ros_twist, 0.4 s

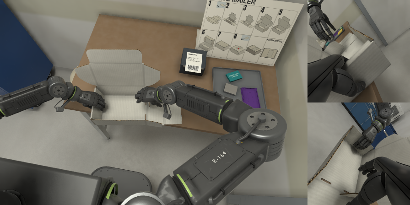R 458 -143 902, 17 -1 -99, 6 100 0, 81, tips 13 -12 103, 18 87 105, 3 87 105, -11 87 102, -24 86 87. L 420 102 828, 1 -5 -100, -12 99 -5, 18, tips 14 -36 103, 17 -67 105, 4 -67 104, -10 -65 102, -23 -66 92. Base. Camera 124 -215 1652, 41 6 -91, 17 -98 1

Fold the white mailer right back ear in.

right_twist: {linear: {x: 0.011, y: 0.012, z: -0.077}, angular: {x: 0.01, y: -0.06, z: 0.09}}
right_gripper: {position: 0.080}
right_thumb: {thumb_x: 0.000, thumb_y: 0.004, thumb_z: 0.002}
right_index: {index_x: 0.000, index_y: -0.002, index_z: -0.001}
right_middle: {middle_x: 0.000, middle_y: -0.004, middle_z: 0.000}
right_ring: {ring_x: 0.000, ring_y: 0.000, ring_z: 0.000}
right_little: {little_x: 0.000, little_y: 0.000, little_z: 0.000}
left_twist: {linear: {x: 0.000, y: 0.001, z: 0.000}, angular: {x: 0.00, y: 0.00, z: 0.00}}
left_gripper: {position: 0.003}
left_thumb: {thumb_x: 0.000, thumb_y: 0.000, thumb_z: 0.000}
left_index: {index_x: 0.000, index_y: 0.000, index_z: 0.000}
left_middle: {middle_x: 0.000, middle_y: 0.000, middle_z: 0.000}
left_ring: {ring_x: 0.000, ring_y: 0.000, ring_z: 0.000}
left_little: {little_x: 0.000, little_y: 0.000, little_z: 0.000}
cmd_vel: {linear: {x: 0.000, y: 0.000}, angular: {z: 0.000}}
